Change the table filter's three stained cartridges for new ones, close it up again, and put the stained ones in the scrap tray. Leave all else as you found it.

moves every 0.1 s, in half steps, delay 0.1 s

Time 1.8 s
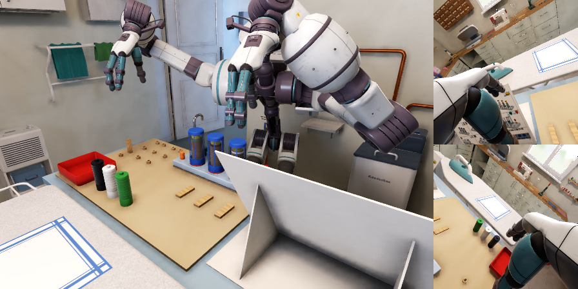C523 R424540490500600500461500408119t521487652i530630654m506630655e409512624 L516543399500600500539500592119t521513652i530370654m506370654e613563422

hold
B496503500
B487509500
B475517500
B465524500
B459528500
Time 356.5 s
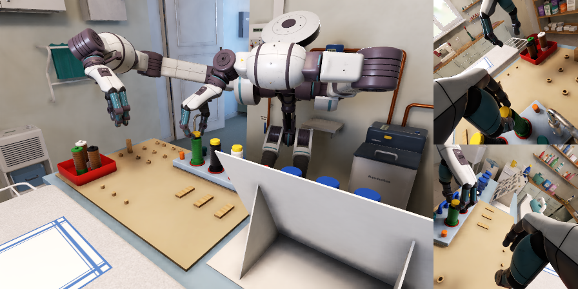C523 R419564462500600500563500422055t521521653i530596655m506595655e421535586 L481582473495600501580503560022t522463653i530421654m506419654e613529445

L501504503
L500506500
L500508500
L500508500
L499508502
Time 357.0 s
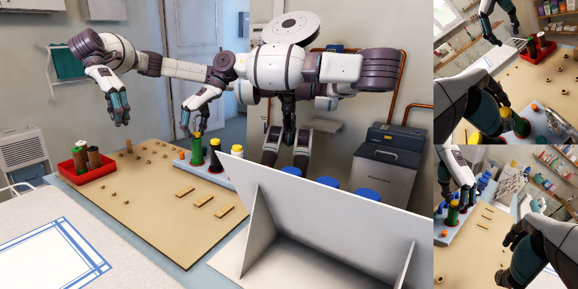C523 R419564462500600500563500422055t521521653i530596655m506595655e421535586 L481583473495600501580503560022t522463653i530421654m506420654e613530445

hold
hold
L500508500
hold
hold
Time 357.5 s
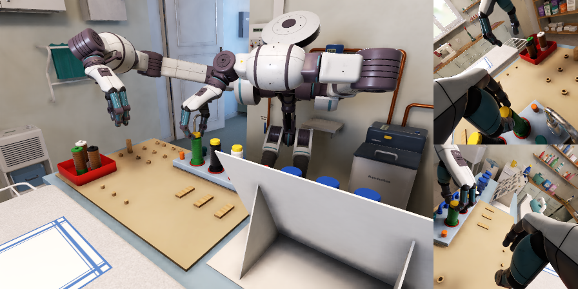C523 R419564462500600500563500422055t521521653i530596655m506595655e421535586 L481583473495600500580504560022t522463653i530421654m506420653e613530445

L498504499
L499502497
L499502497
L500504496
L501506498
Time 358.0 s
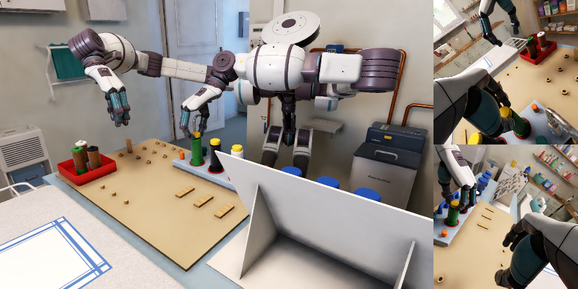C523 R419564462500600500563500422055t521521653i530596655m506595655e421535586 L481583473495600501580503560022t522463653i530421654m506420654e613530445

L500508500
hold
hold
Lt500485496i500509497m500504499
hold
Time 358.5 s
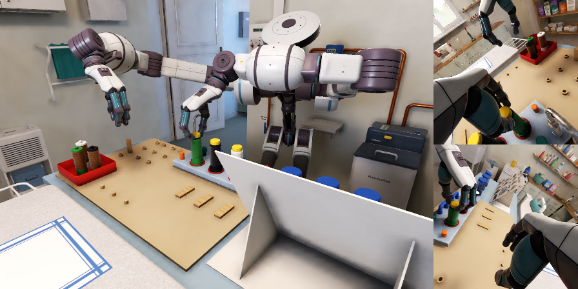C523 R419564462500600500563500422055t521521653i530596655m506595655e421535586 L481583473495600501580504560022t522463653i530421654m506420653e613530445

L501506498
L501504498
L501502498t500489497i499507498m500503499
Lt500496499i500502499m500501499
L500502500t500501500i500499500m500500499
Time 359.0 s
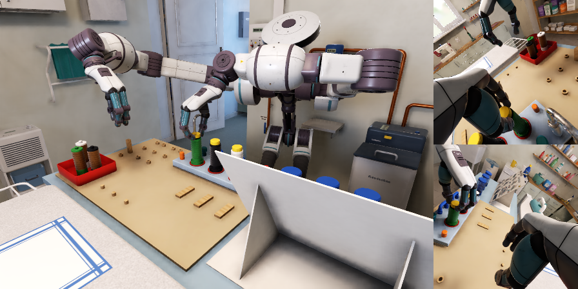C523 R419564462500600500563500422055t521521653i530596655m506595655e421535586 L481583473495600501580503560022t521463653i531421654m505419653e613530445

Lm500499500
Lt501500500i500499500
Lt501500500i500499500m500499500
Lt500503500i500497500m500497500
Lt500509499i500493500m500492500
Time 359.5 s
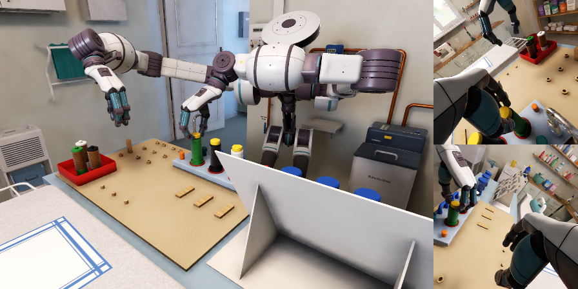C523 R419564462500600500563500422055t521521653i530596655m506595655e421535586 L481583473495600501580503560027t522465653i531419654m505417653e613530445

Lt500511499i499490500m500490501
Lt500508500i499493500m500493501
Lm500498501
Lt500501501
hold
Lt500499500
hold
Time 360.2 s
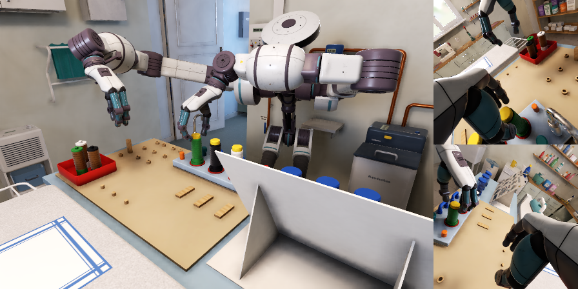C523 R419564462500600500563500422055t521521653i530596655m506595655e421535586 L481583473495600501580503560046t521475653i530409654m505408654e613530445

hold
L500492500
L500484500
L502472501499500497500e497476507
L502464501498500495500t500502500i500498500m500498500e493468510
L503462497499500493500t500506500i500494500m500495500e496472509
L508470490t500509500i500491500m500492500e504482506
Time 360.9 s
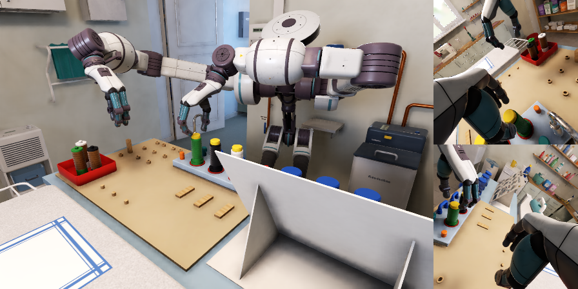C523 R419564462500600500563500422055t521521653i530596655m506595655e421535586 L481578473497600500580502560047t521475653i530409654m505408654e613526446

L523478477499498497500t500511500i500489500m501490500e522488500
L540488467501496498500t500509500i500491500m501491500e542496494
L555494458500494500500m500494500e559504490
L561500452500494500500e566512489
L559502447500494500500e567510491
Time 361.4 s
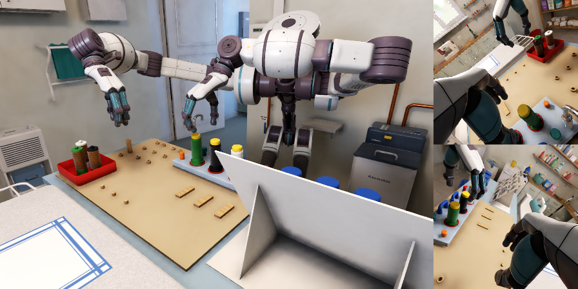C523 R419564462500600500563499422055t521521653i530596655m506595655e421535586 L489572466500600500578500563073t521488653i530395654m506395654e621524446

L558504444501494498500e568508494
L559502447501494498500e567510496
L560500450500494500500e564510499
L560500450500494500500e565512499
L561502448500494500500e565512501
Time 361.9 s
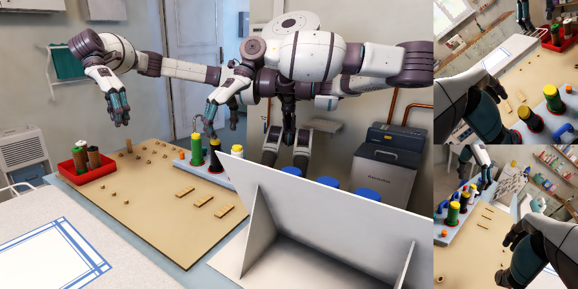C523 R419565462500600500563500422055t521521653i530596655m506595655e421535586 L506573451499600500574500567074t521489653i530395654m506395654e639527444

L564504447501494498500e566512504
L566506447501494498500e565514506
L563506448500494500500e564516508
L562502450498494499500e562514509
L564502451498494499500e558512511
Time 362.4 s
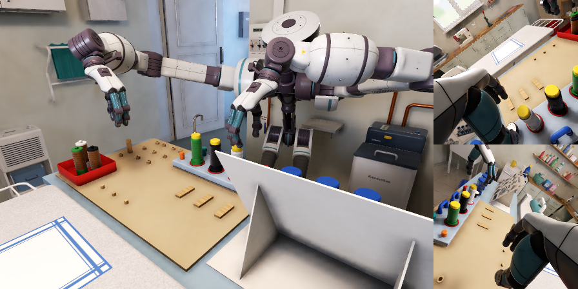C523 R419564462500600500563500422055t521521653i530596655m506595655e421535586 L523574437499600500571500571074t521489653i530395654m506394654e658531445

L562500450500494500500e557508513
L560502450501494498500
L559500449500494500500
L557508452500494500500
L551508456e542510513
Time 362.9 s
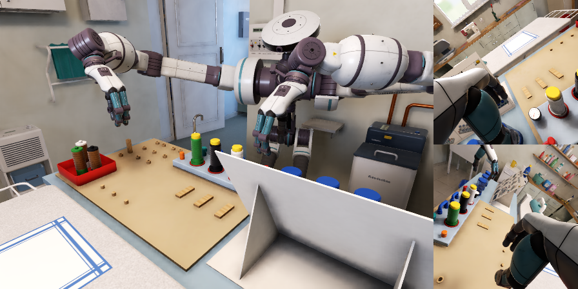C523 R419564462500600500563500422055t521521653i530596655m506595655e421535586 L540574423500600500566500575074t521489653i530395654m506394654e673535449

L537512468501496498500
L524516480
L514524487
L507524488
L503530493
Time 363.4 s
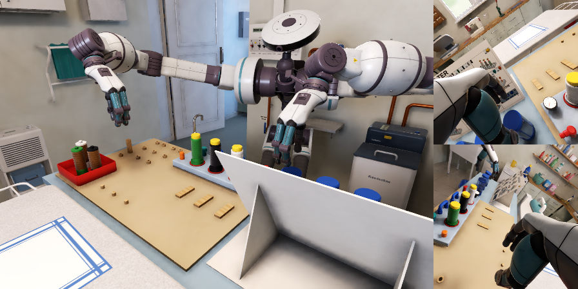C523 R419564462500600500563500422055t521521653i530596655m506595655e421535586 L550578415500600501564500577074t521489653i530395654m506394654e681538451

L502532496
L501534498
L501536498
L502538501e506512502
L504536502e506508500
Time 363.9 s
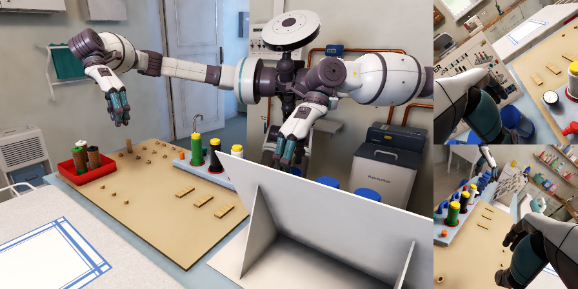C523 R419564462500600500563500422055t521521653i530596655m506595655e421535586 L550587414500600501564499577074t521489653i530395654m506394654e681543450

L502528501
L500518500
hold
L500504500
hold
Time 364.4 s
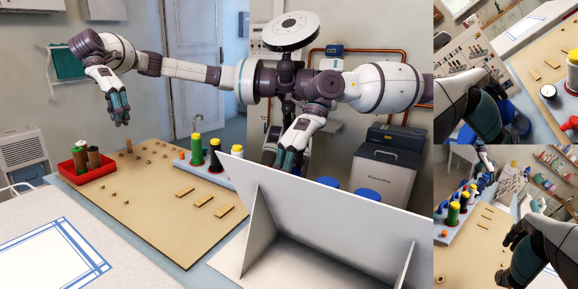C523 R419564462500600500563500422055t521521653i530596655m506595655e421535586 L551594414500600500564500577074t521489653i530395654m506394654e682545450

L500500500
Lt500497500i500503500m500502500
Lt500494500i500506500m500505500
Lt500494500
Li500505500m500505500
Lt500496500i500505500m500505500
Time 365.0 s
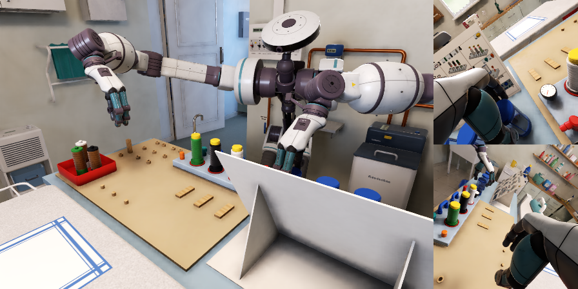C523 R419564462500600500563500422055t521521653i530596655m506595655e421535586 L551594414500600500564500577065t521484653i530400654m506398654e682545450

Li500505500m500505500
Lt500496500i500504500m500505500
Lt500496500i500504500m500505500
Lt500496500i500504500m500505500
Lt500496500i500499500m500505500
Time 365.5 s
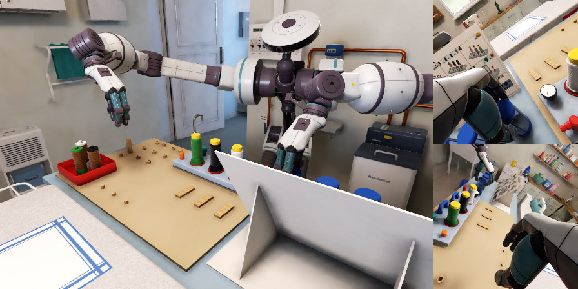C523 R419564462500600500563500422055t521521653i530596655m506595655e421535586 L551594414500600500564500577053t522479653i530406654m506406654e682545450

Lt500501500m500505500
Lt500492499i500505500m500502500
Lt501483497i500511499m500504498
Lt502475495i500515498m500507498
hold
Lt501476495i499516497m501510498
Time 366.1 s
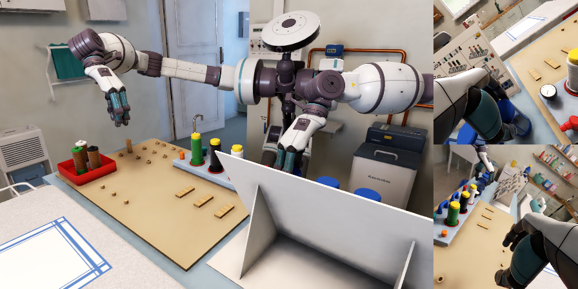C523 R419564462500600500563500422055t521521653i530596655m506595655e421535586 L551594414500600500564500577047t522476653i530408655m505409654e682545450

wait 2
L500496500
L500488500
L500476500
L499464502
L499452502
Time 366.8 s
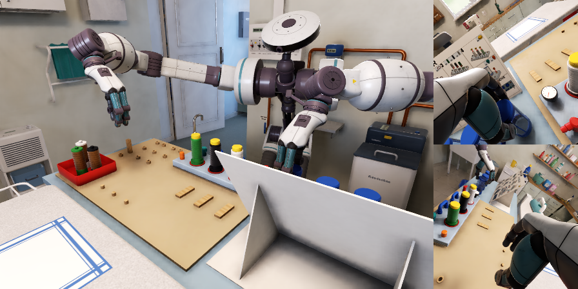C523 R419564462500600500563500422055t521521653i530596655m506595655e421535586 L551591414500600500564500577047t522476653i530409655m506409655e682544450

L502444501e500474504
L504444502e500468506
L503442503
L501442503
L498440499
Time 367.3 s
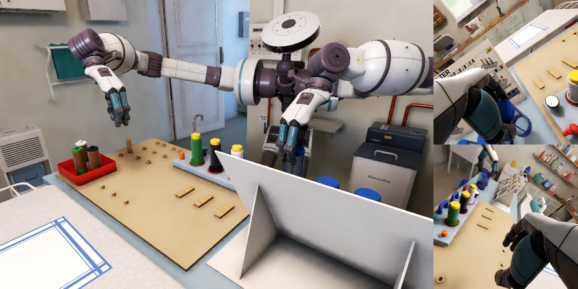C523 R419564462500600500563500422055t521521653i530596655m506595655e421536586 L551576415500600500564500577047t521476653i530409655m506409655e682537451

L496442498
L495444502
L491450505e488472502
L485456509500498500500e484468502
L476456516498494499500
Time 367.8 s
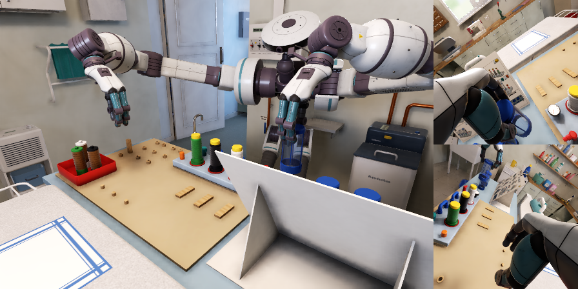C523 R419564462500600500563500422055t521521653i530596655m506595655e421535586 L549561415500600500564500577047t521476653i530409655m506409655e679531452

L467460523500490500500
L454458531500488500500
L449466539500486500500
L449472544498482499500e444458498
L452478541498480499500e444458500
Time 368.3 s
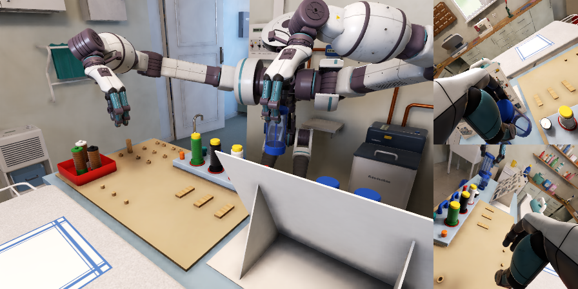C523 R419565462500600500563500422055t521521653i530596655m506595655e421535586 L539551423500600501555500583047t521476653i530409655m506409655e668523450

L454486537500478500500e442464499
L455496535500476500500e439468500
L454502537500474500500e436468501
L453502539500472500500
L455500540498472499500
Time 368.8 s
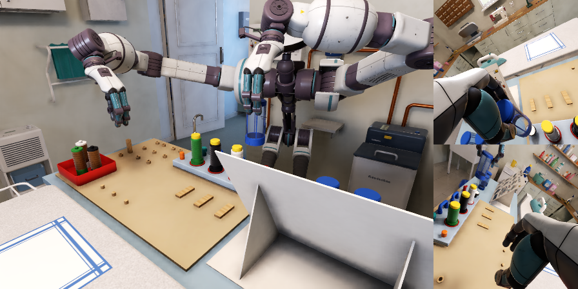C523 R419564462500600500563500422055t521521653i530596655m506595655e421535586 L526549434499600500534500594047t521476653i530409655m506409655e652513451

L456500538499474497500
L457498536500474500500
L457500536500474500500e431470514
L457500536500474500500
L457496536498474499500
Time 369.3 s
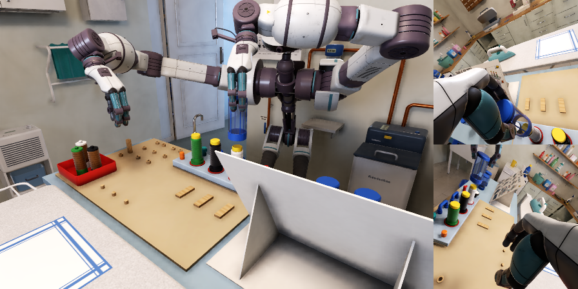C523 R419565462500600500563500422055t521521653i530596655m506595655e421535586 L514549444499600500509500600047t521476653i530409655m506409655e633506453

L457496536499474497500
L457496536501474498500
L457498536500474500500e427480524
L456498538500474500500e427480528
L455498540498474499500e425486529
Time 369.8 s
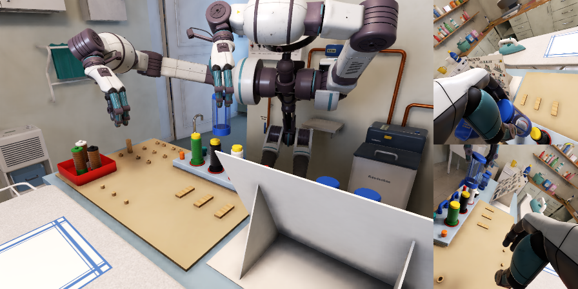C523 R419564462500600500563500422055t521521653i530596655m506595655e421535586 L502548454500600500484500599047t521476653i530409655m506409655e613500458

L455502540500474500500e426492527
L457500536500474500500e428492531
L457500534500474500500
L458498537500474500500
L458496537498474499500e435488542
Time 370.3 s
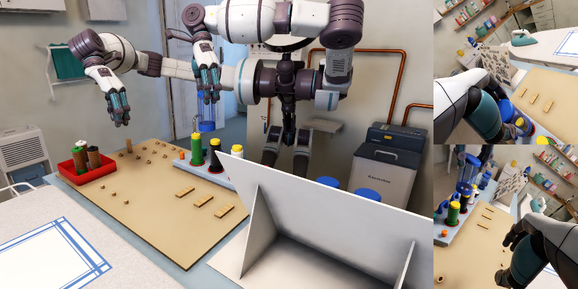C523 R419565462500600500563500422055t521521653i530596655m506595655e421535586 L490548464499600500459500591047t521476653i530409655m506409655e593498466

L461500531498476499500e441480547
L465504526500480500500e452482543
L475508518500486500500e467492527
L487512510500492500500e479500513
L494518504e490504502
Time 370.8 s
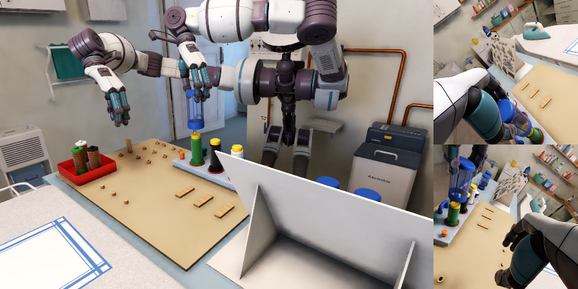C523 R419564462500600500563500422055t521521653i530596655m506595655e421535586 L481549471500600499443501582047t521476653i530409655m506409655e578495476

L497520501
L497516501
L500510500
L500504500
hold
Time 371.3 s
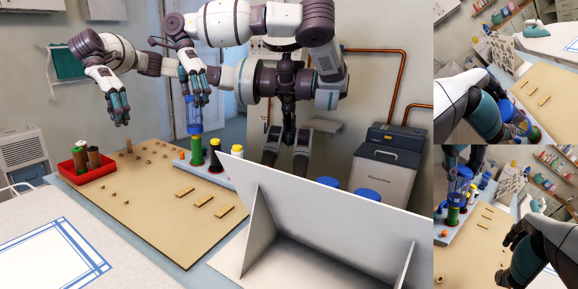C523 R419565462500600500563500422055t521521653i530596655m506595655e421535586 L480554472500600500443500582047t521476653i530409655m506409655e577497476

hold
L500502500
L500506500
L502512501
L502516501
L502520501
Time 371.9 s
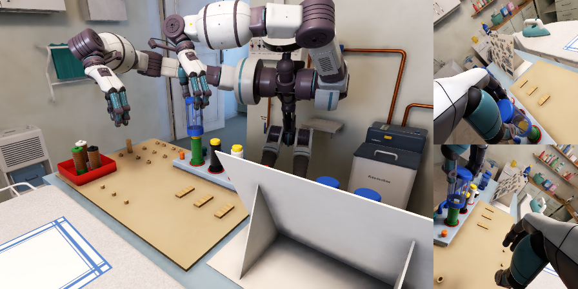C523 R419564462500600500563500422055t521521653i530596655m506595655e421535586 L481556472500600500443500582047t521476653i530409655m506409655e577497475

L501524498
L501530498
L502536501
L502536501e496528483
L500536500e494542478
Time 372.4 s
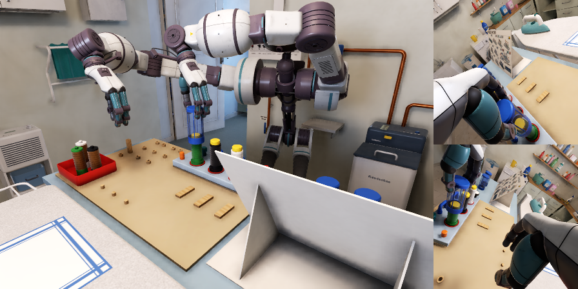C523 R419564462500600500563500422055t521521653i530596655m506595655e421535586 L481564472500600499443500582047t521476653i530409655m506409655e576501473

L500538500e493538480
L499540502e492528488
L499536502e494518493
L499536502e493518495
L497526501e495512496
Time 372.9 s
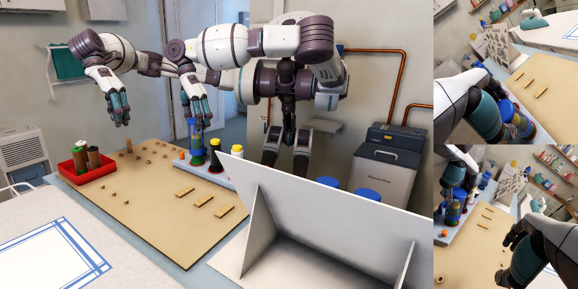C523 R419564462500600500563500422055t521521653i530596655m506595655e421535586 L481574472500600500443500582047t521476653i530409655m506409655e575510469

L498522499e495512496
L500514500e497506497
L502510501e496506498
Le500502500
hold
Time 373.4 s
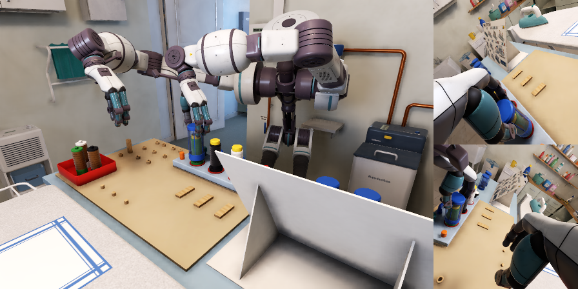C523 R419565462500600500563500422055t521521653i530596655m506595655e421535586 L481579472500600500443500582047t521476653i530409655m506409655e574512468

Lt503476496m501510497
hold
hold
L500502500
hold
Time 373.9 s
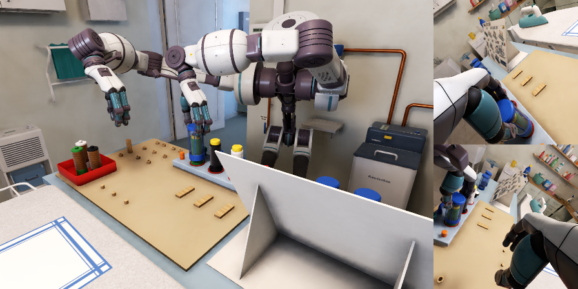C523 R419564462500600500563500422055t521521653i530596655m506595655e421535586 L481579472500600500443500582047t523476654i530409655m506410655e574512468

L500504500t501476495
L502506501
L502506501
L500506500
L500508500
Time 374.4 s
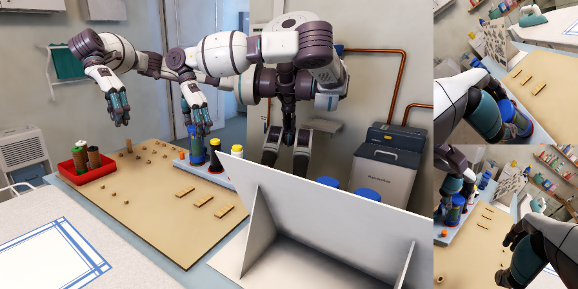C523 R419564462500600500563500422055t521521653i530596655m506595655e421535586 L481581472500600500443500582047t523477654i530409655m506410655e574513467

L500508500499500497500
hold
L499506502
hold
hold
L500506500500506500500t500473494i499518496m500511497
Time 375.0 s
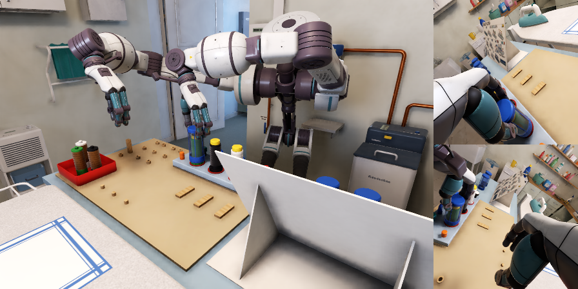C523 R419564462500600500563500422055t521521653i530596655m506595655e421535586 L481581472501600499443501582047t523476654i530409655m506410655e574514467

L502506501500512500500t500472493m500511496
L502506501500518500500
L502506501498526499500e516490494
L502506501498534499500e524490490
L501506503501540498500e531508478
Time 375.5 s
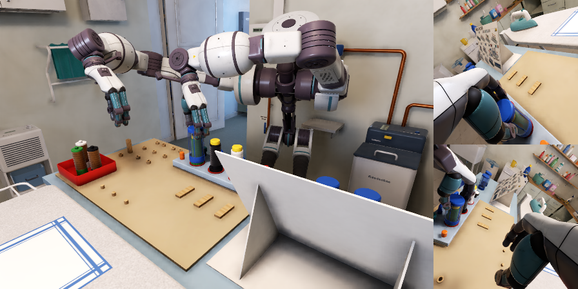C523 R419564462500600500563500422055t521521653i530596655m506595655e421535586 L481581472500600499454501589047t523476653i530409655m505410654e576512466

L502506501501548498500e538514472
L503506499500554500500e547506472
L504506502500556500500e551504472
L504506500500556500500e552522465
L503506499500556500500
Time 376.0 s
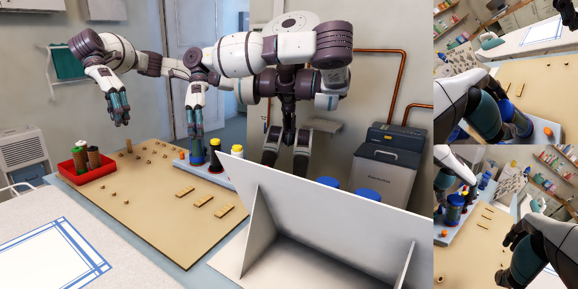C523 R419564462500600500563499422055t521521653i530596655m506595655e421535586 L481581472500600499498501600047t523476653i530408654m505410654e587513460

L503506499500556500500
L503506499500556500500
L503506497502554501500t499472494i500519496e557522472
L503504497501554503500e557524474
L503504497499556502500e557528474
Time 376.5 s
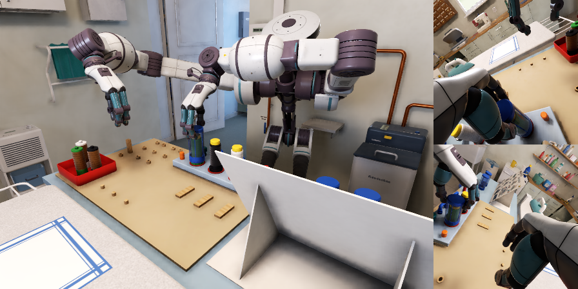C523 R419564462500600500563500422055t521521653i530596655m506595655e421535586 L481581472500600499548501588047t523476653i530409654m505410654e601519452

L503504497500556500500e551532476
L502504496502556501500e549534477
L502504496502556501500e543538479
L502504496501556503500e538540481
L502504496501556503500e533540484
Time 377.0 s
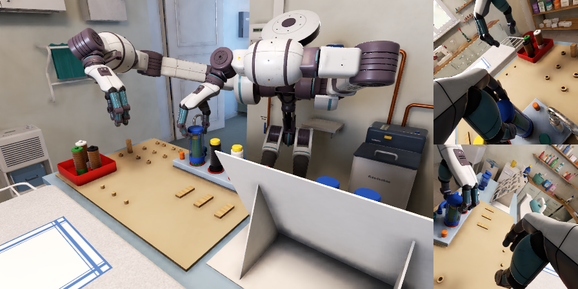C523 R419564462500600499563499422055t521521653i530596655m506595655e421535586 L481581472500600499585501552047t522476653i531409655m505410654e613527446

L502506496500556500500
L500506494500556500500
L500506494502556501500
L500506494502554501500
L500506494502554501500
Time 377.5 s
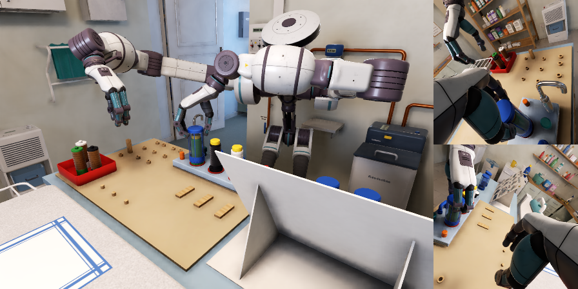C523 R419564462500600500563500422055t521521653i530596655m506595655e421535586 L481581472499600499600501502047t522476653i531409655m505410654e618538443

L500506494502556501500e484546496
L500504494500556500500
L498504495500550500500
L499504493500542500500
L499504493500536500500
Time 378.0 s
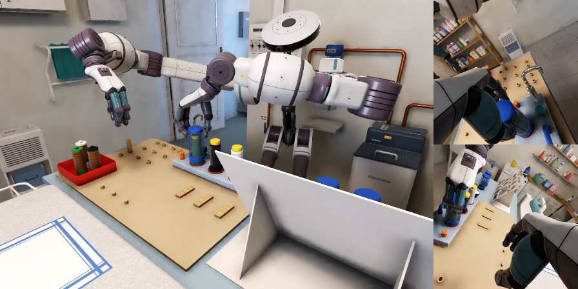C523 R419564462500600500563500422055t521521653i530596655m506595655e421535586 L481581472499600500589501454046t522476653i531409655m505410654e613549442

L499504493501530498500
L498504495501522498500e481508503
L498504495500516500500e486502503
hold
hold
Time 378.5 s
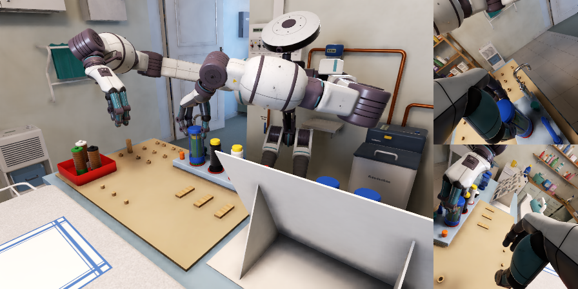C523 R419565462500600500563500422055t521521653i530596655m506595655e421535586 L481582472499600501574501433046t522476653i531409655m505410654e607554443

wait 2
Lt498479496i498514497m501508498
Lt499493499i499505499m500503499
Lt500501500i501500500m500499500
Li501500500
Li500499500m500499500
Lt499501500
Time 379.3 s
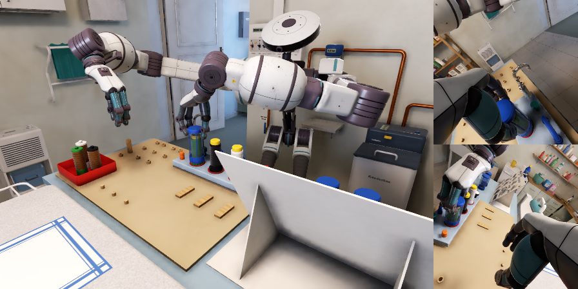C523 R419564462500600500563500422055t521521653i530596655m506595655e421535586 L481582472499600500573501432050t523478654i532407655m505409654e607553443

Lt499503500i499498500m500497500
Lt499507500i499494500m500494500
Li498492500m500493500
Lt499503500
Li499499500
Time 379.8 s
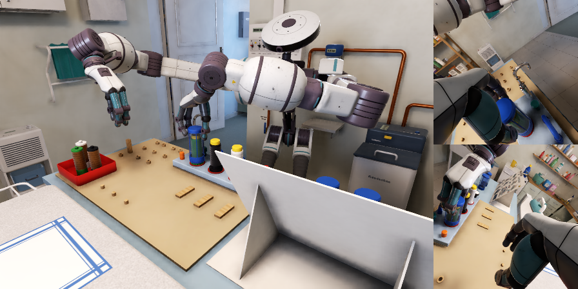C523 R419564462500600500563500422055t521521653i530596655m506595655e421535586 L481582471499600500574501432062t522484654i530401655m505403654e607554443

hold
Li500502500
L499498502500488500500
L499496502499472497500
L500496500499454497500
L500498500500442500500e543454496
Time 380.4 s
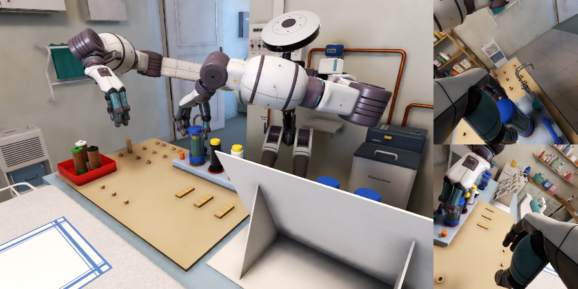C523 R419565462500600500563500422055t521521653i530596655m506595655e421535586 L481582472500600500580500440064t521484654i530400655m505401654e608552443

L501498503499434502500
L502498501499428502500
L499500502499426502500
L498500499499426502500
L499500502499426502500e491474507
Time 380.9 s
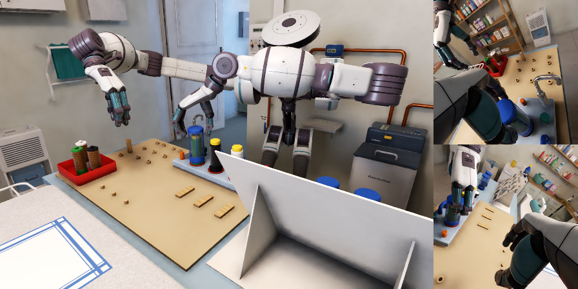C523 R419564462500600500563500422055t521521653i530596655m506595655e421535586 L481581472501600500600499499064t521484654i530400655m505401654e617537443

L499500502497420501500e469512502
L498502499498412499500e450498509
L498500499498408499500e437466521
L499498502496408498500e427452530
L498498504496408498500e419434542
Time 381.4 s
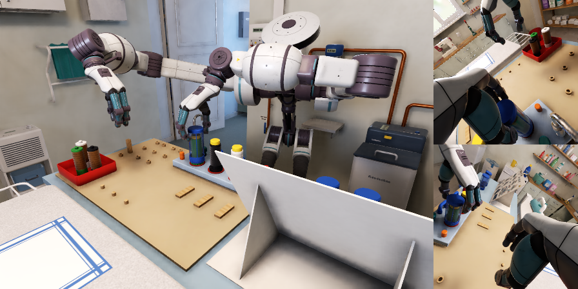C523 R419565462500600500563500422055t521521653i530596655m506595655e421535586 L481582471500600502571499570064t521484654i530400655m505400654e608532446

L499502502496408498500e413446546
L498498499497408497500e411450551
L500500500500408496500e412446559
L499500502499408497500e415450562
L499498502497412497500e422476552
